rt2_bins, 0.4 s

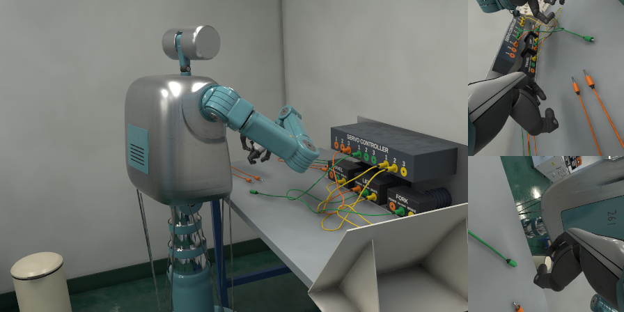R 314 -53 133, 1 49 -87, -100 2 0, 12, tips 17 28 107, 17 66 108, 6 43 74. L 449 160 111, 24 8 -97, -30 95 0, 13, tips 18 -27 107, 17 -66 108, 7 -44 74. Base. Camera -723 -1485 653, 52 81 -26, 83 -56 -7

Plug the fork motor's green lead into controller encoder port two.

0 121 147 74 130 129 175 224 128 128 128 128 128 128 128 128 128 128 128 128 128 128 128 223 128 128 128 128 128 128 128 128 128 128 128 128
